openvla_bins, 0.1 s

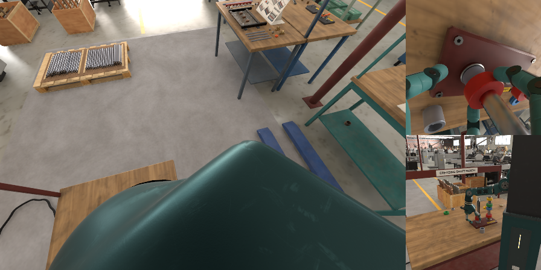R -232 732 574, -8 0 100, -12 -99 -1, 65, tips 0 -46 153, 33 19 154, -33 19 154. Base. Camera 919, 0 -49 -87

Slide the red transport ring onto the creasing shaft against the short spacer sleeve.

128 132 119 124 128 128 116 128 127 128 129 129 128 128 129 128 128 128 128
